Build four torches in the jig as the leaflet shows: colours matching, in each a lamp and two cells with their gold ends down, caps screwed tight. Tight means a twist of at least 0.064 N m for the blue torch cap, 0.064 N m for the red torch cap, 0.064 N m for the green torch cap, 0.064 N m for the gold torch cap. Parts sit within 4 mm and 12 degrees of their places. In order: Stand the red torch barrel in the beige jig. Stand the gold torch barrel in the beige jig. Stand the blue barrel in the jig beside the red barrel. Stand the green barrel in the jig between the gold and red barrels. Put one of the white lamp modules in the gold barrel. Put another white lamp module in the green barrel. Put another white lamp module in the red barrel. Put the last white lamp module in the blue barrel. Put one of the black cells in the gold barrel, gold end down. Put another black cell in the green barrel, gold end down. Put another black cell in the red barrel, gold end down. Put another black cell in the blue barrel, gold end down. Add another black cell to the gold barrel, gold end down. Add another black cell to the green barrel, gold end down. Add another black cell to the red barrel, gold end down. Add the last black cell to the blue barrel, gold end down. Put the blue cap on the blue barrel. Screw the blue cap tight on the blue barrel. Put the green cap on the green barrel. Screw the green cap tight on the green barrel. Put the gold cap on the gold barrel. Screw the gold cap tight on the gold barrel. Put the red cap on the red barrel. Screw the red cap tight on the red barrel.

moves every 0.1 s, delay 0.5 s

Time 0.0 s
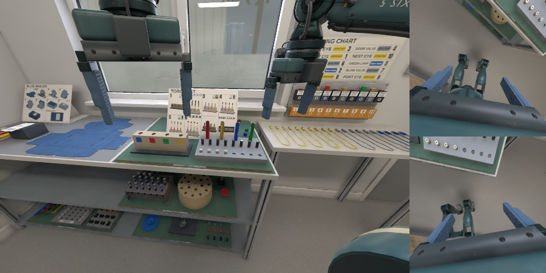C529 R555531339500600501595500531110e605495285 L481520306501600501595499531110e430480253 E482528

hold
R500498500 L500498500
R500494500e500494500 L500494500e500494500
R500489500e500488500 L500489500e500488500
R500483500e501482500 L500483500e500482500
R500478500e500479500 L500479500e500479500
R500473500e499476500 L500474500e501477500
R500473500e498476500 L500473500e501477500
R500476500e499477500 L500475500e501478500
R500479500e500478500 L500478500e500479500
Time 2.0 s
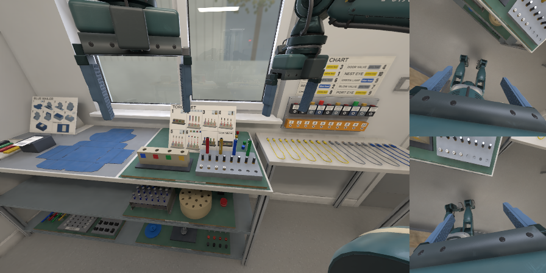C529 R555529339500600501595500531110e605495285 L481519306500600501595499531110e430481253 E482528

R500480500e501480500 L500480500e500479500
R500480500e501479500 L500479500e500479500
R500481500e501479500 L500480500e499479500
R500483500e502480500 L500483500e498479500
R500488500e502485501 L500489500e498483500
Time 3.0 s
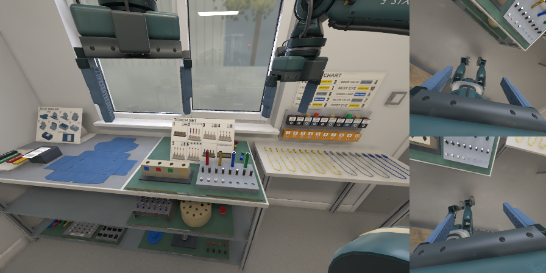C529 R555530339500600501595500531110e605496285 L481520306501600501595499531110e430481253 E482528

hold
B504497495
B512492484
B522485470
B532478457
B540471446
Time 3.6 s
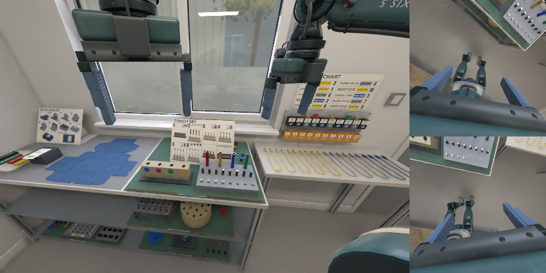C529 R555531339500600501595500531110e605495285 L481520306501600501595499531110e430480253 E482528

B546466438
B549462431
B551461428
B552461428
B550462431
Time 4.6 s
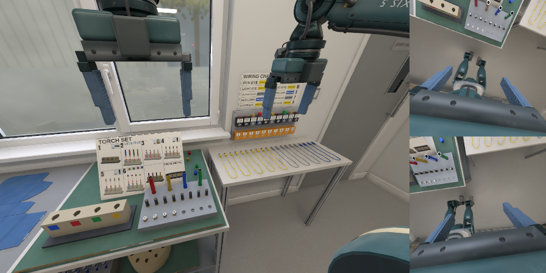C529 R555531339500600501595500531110e606495285 L481520306501600501595499531110e430480253 E482528

hold
hold
hold
hold
hold
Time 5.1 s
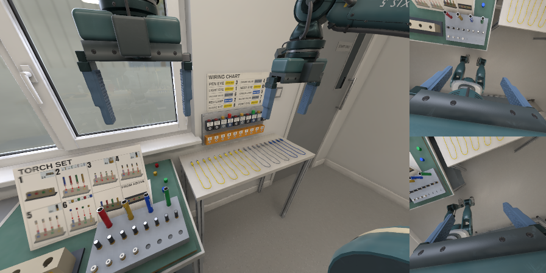C529 R555531339499600501595500531110e604495284 L481520306500600500595500531110e429480251 E482528

hold
hold
hold
E511503
E535510
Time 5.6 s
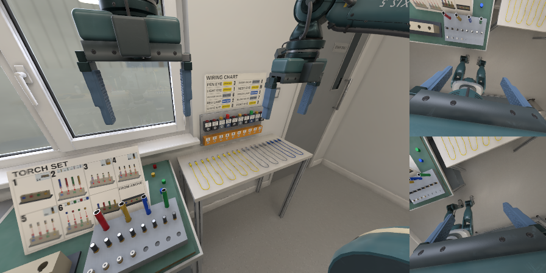C529 R555531339500600501595500531110e605495285 L481520306501600501595499531110e430480253 E482528

E569520
E602529
E627536
E639539
E637538
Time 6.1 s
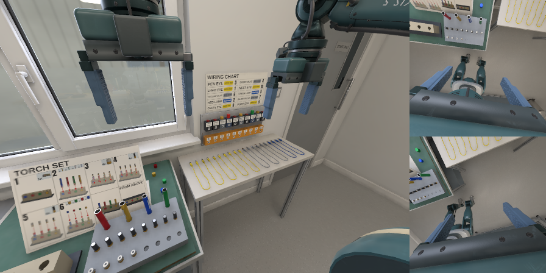C529 R557531338500600501596500530110e606495283 L483520307501600501596499529110e430480254 E483529

E619533
E588525
E552515
hold
hold
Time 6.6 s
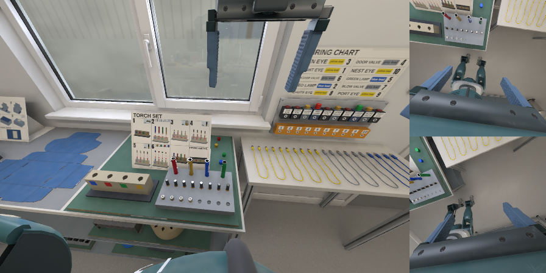C538 R608527293500600501596500473110e620492220 L528517307501600500596499473110e455476291 E516538

hold
hold
hold
hold
L498505507500491500460
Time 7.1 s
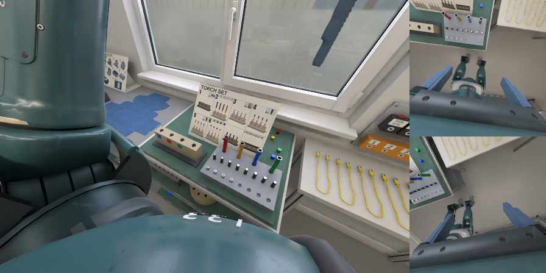C544 R624525251500600501580500439110e608490179 L555515293501600500580499439110e482474306 E537544

L495512516500482500460
L491523525500479500460
L489532531500479500460e485504513
L489538534500478500460e485505514
L489540534500478500460e487506514
L489541533500478500468e489509516
L489541533500479500500e490515523
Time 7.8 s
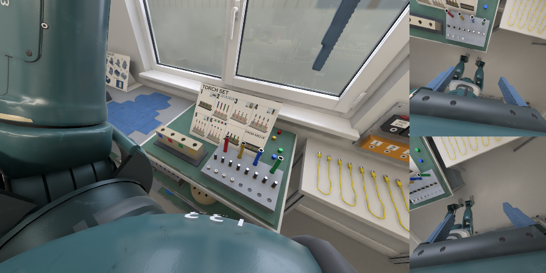C544 R624525250500600501579500439110e607490179 L554518297501600500588499453090e479475308 E538544

L489541533500479500500
L489541533500478500500e493518523
L490541532500478500500e493521524
L490541532500479500500e492528528
L489541532500479500500e492532529
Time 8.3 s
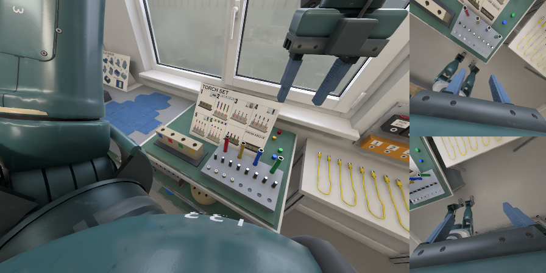C544 R624525250500600501579500439110e607490179 L549536313501600500599499486050e473478315 E538544

L489541532501479500500e492534526
L490542531501478500500e493533523
L490542531500478500500e493534521
L490541531500479500500e494530517
L490542531501479500500e495531515
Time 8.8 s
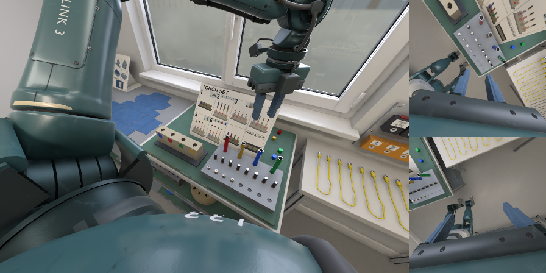C544 R624525250500600501579500439110e607490179 L543560332501600499596500529036e468492331 E538544

L490542531501479500500e496531513
L491543530500479500500e496533512
L491542529500478500500e499530510
L492540526501478500500
L493532520501479500500
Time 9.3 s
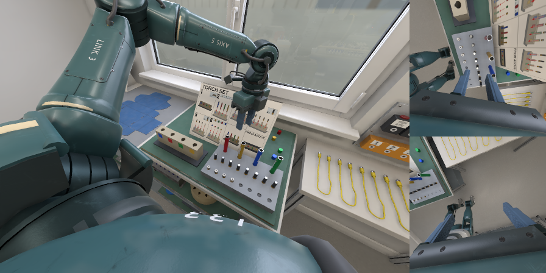C545 R624525250500600501579500439110e607490179 L537582349500600500577500563036e465509341 E538544

L496522512500480500500e500518504
L499510505500487500500e499514503
hold
L500500500
hold
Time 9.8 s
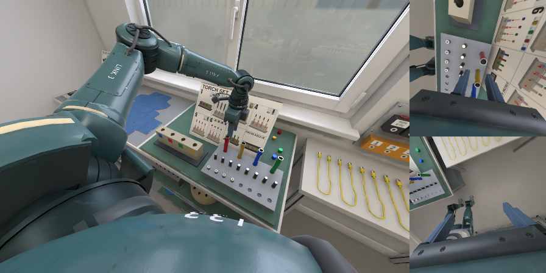C545 R624525250501600501579500439110e607490178 L533602362500600500550500587036e464521345 E538544

hold
hold
L498506501
L495511501
L496515501
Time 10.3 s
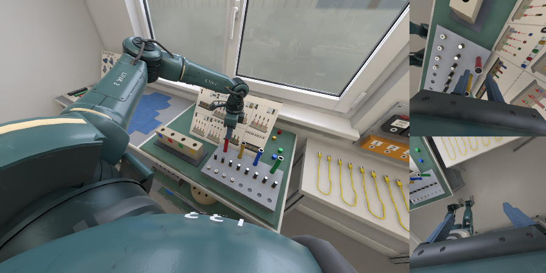C544 R624525250500600501579500439110e607490179 L532608366500600500533500595036e464527346 E538544

L499514500
L500509500
hold
hold
L500500500500500500476
hold
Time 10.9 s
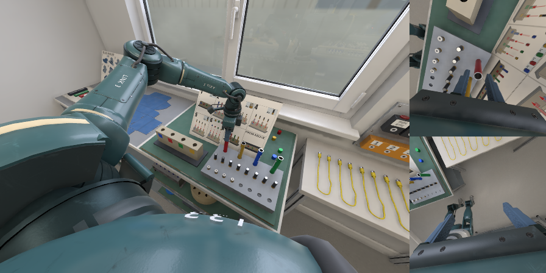C545 R624525250500600501579500439110e608490179 L531612366500600500533500594036e464528347 E538544

hold
hold
hold
hold
L500500500500500500492
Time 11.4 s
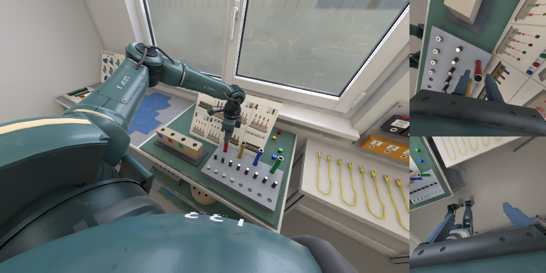C545 R624525250500600501579500439110e607490179 L530614366500600500533500594025e464530347 E538544

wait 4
L500490500
L499479500500501500500
L497465501500507500500
L491458502500514500500
L477459506500522500500
L464468508500529500500
L455477510499532500500e458494493
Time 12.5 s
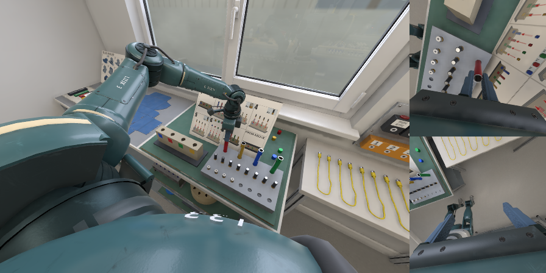C545 R624525250500600501579500439110e607490179 L530613366500600500533500594018e464529347 E538544

L452482511499533500500
L451486511500533500500
L450489511500533500500
L449492512500533501500
L449495512500533501500
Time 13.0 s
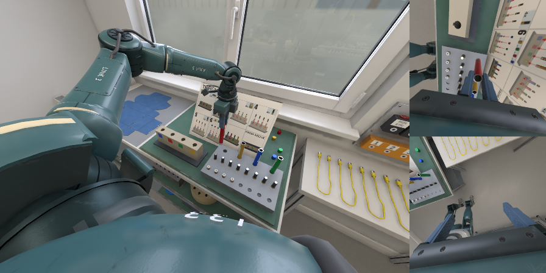C545 R624525250500600501579500439110e607490179 L519593369501600500564499577018e447522344 E538544

L450497512500532500500
L449498512500533500500
L450501511500533500500
L454504511500533501500
L466507508500533501500
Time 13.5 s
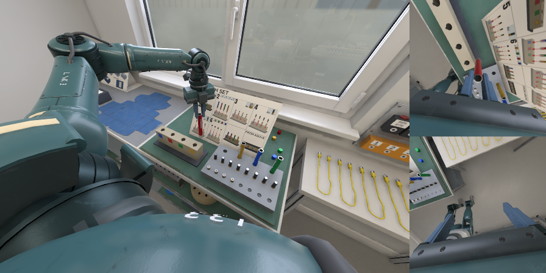C545 R624525250500600501579500439110e608490179 L495587374501600500594499533018e429525339 E538544

L478508505500531500500
L490505502500519500500
hold
L500500500500501501500
hold
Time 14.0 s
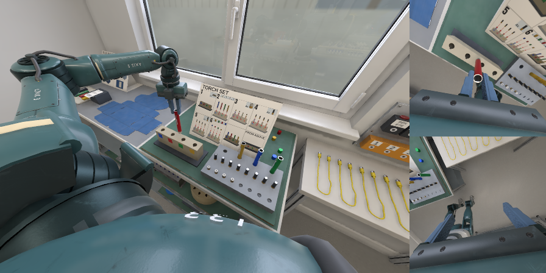C545 R624525250500600501579500439110e608490179 L468587380500600500595500470018e411534329 E538544

L500501500
L497504501
L493507502
L494509502500499501500
L498512501
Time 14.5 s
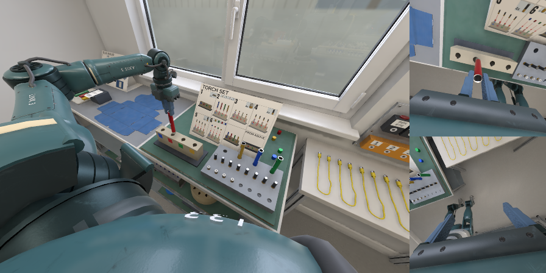C545 R624525250500600501579500439110e608490179 L463589381500600500586500449018e410535328 E538544

L500518500
L500524500
L500529500
L500531500
L500527500
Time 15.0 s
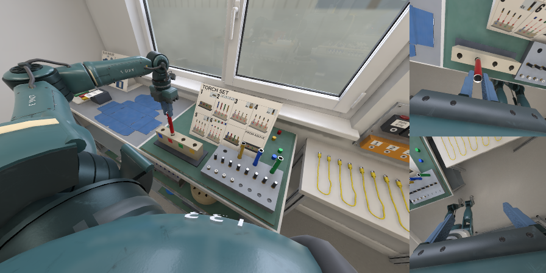C545 R624525250501600501579500439110e608490179 L462592382499600500586501449018e410536328 E538544

L500520500
L500514500
L500511499
L500507499
hold
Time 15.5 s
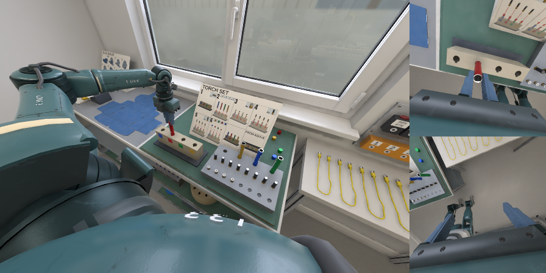C545 R624525250500600501579500439110e608490179 L462605382499600500586501449018e411537328 E538544

hold
L500501500500500499518
hold
hold
hold
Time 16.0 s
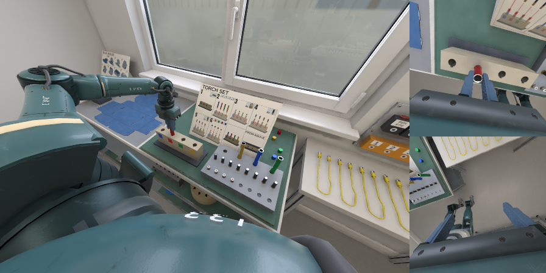C544 R624525250500600501579500439110e608490179 L462612382499600500586501449018e412538329 E538544

hold
hold
hold
hold
L501489500
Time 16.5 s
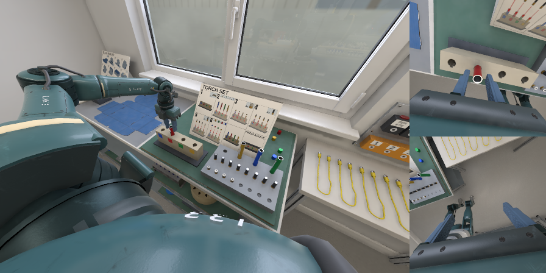C545 R624525250500600501579500439110e608490179 L462613382499600501586501449036e411538329 E538544

L506479499
L524478493
L542485487499501501500e518488513
L553491484499502501500e529486520
L555494483e532487520
L555496482500501499500e534491519
L555497483500501499500e537491518
L556499483e541491517
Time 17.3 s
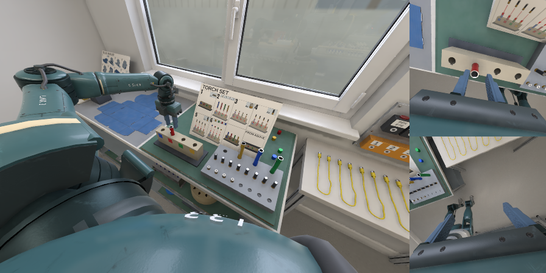C544 R624525250501600501579500439110e608490179 L468605380500600501586500449036e415536332 E538544

L556500483500501500500e544491515
L555500483500502500500
L555500483500502499500
L555502484
L556503483500501499500
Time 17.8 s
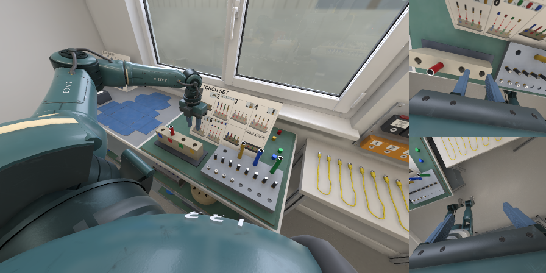C545 R624525250501600501579500439110e608490179 L494603372499600500585501447036e429531340 E538544

L554504483
L551506484500502499500e549501498
L539508488e539503497
L526509493
L512506497
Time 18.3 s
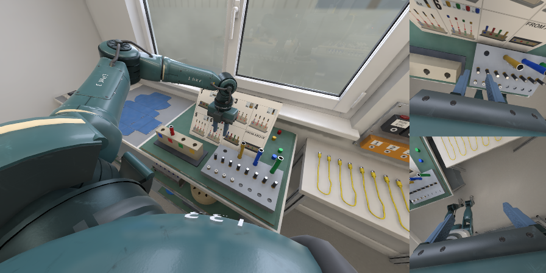C545 R624525250501600501579500439110e607489179 L526603362499600500584500445036e459528347 E538544

L504502499501501500500
hold
hold
hold
hold
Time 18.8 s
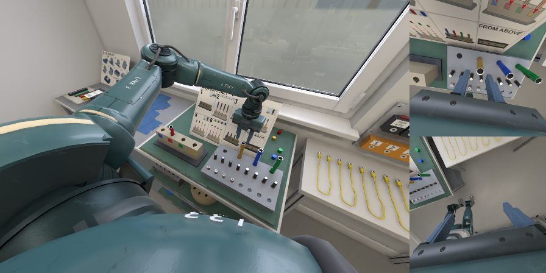C544 R624526250500600501579500439110e607490179 L546607356500600499583500444036e475530346 E538544

L499500501
hold
hold
hold
L499507500
L499515499
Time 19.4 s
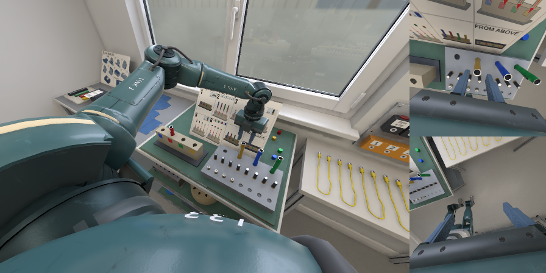C545 R624526250500600501579500439110e608490179 L547607356500600500582500443036e476530345 E538544

L499518499
L500515500
L500509500
L499504500
hold
L500500500500500500476
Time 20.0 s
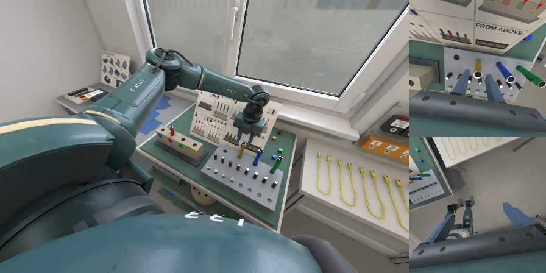C545 R624526250500600501579500439110e608490178 L547612356500600500582500443036e476533346 E538544

hold
hold
hold
hold
hold
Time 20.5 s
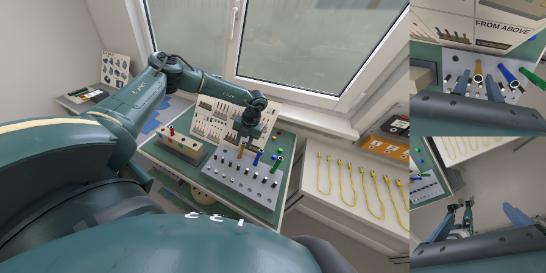C545 R624526250500600501579500439110e608490179 L547614356500600500582500443036e477534346 E538544

L500500500500500500492
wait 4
L500489500
L498477501
L487466502500497500500
L472463504500495500500
L459466506500494500500
L452472507499493500500e451484498
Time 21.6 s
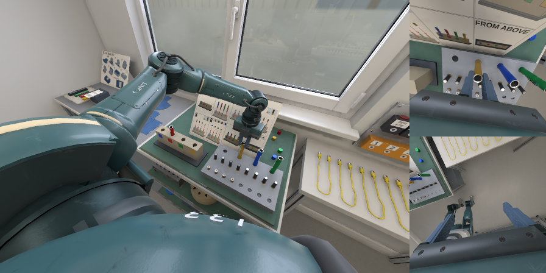C545 R624526250500600501579500439110e608490179 L547614356500600500582501443018e476533346 E538544

L448477507499492501500
L447479508500493501500
L446481508500493501500
L446484508500493500500
L446488508499492500500
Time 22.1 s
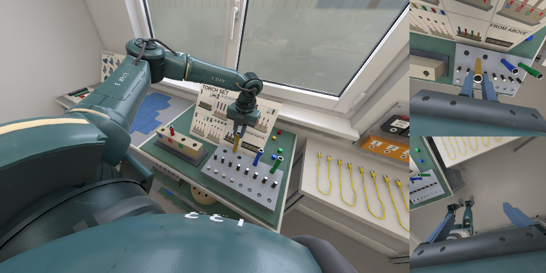C545 R624525250500600501579500439110e608490179 L534597358501600501586500449018e459525346 E538544

L448493507499492501500
L460501505500493501500
L475508504500494501500
L489507502500496500500
L497503501500498500500
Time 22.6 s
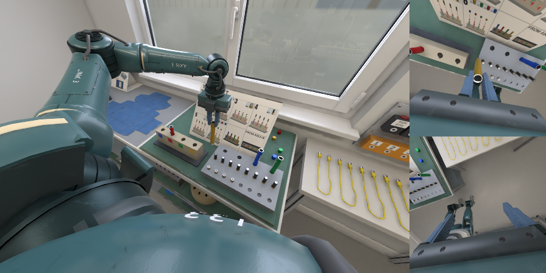C545 R624525250500600501579500439110e608490179 L509588361501600501591500459018e437524342 E538544

hold
hold
hold
hold
hold
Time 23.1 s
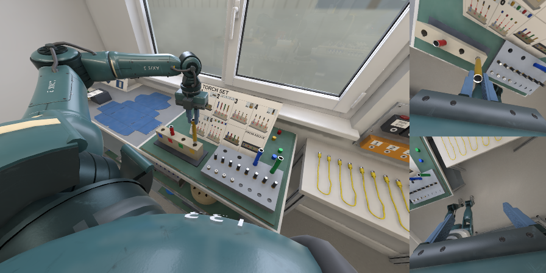C545 R624525250500600501579500439110e608490179 L491588364500600500595500470018e422529335 E538544

L501500500
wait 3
L500505499500498501500e503497501
L500510498499497502500e504498502
L500512499499497501500e504499502
L499513500e501502501
L500518500
L500525499
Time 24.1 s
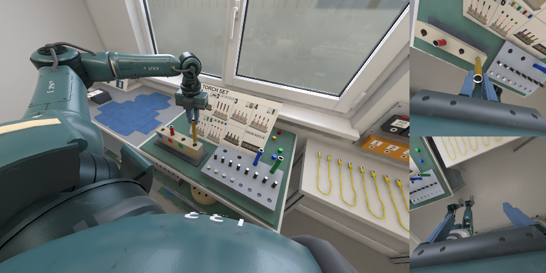C545 R624525250500600501579500439110e607490179 L492588364500600500596500471018e422528336 E538544

L500530500
L500530500
L500525500
L500519499
L500514500
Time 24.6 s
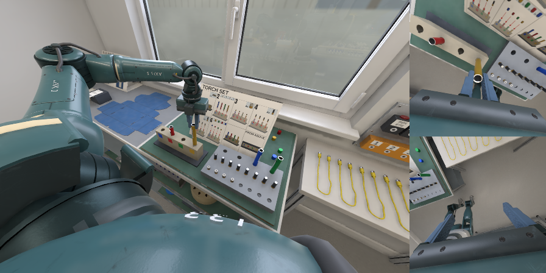C545 R624525250501600501579500439110e608490179 L492595363499600499597501474018e423529336 E538544

L499511500
L499507500
hold
hold
hold
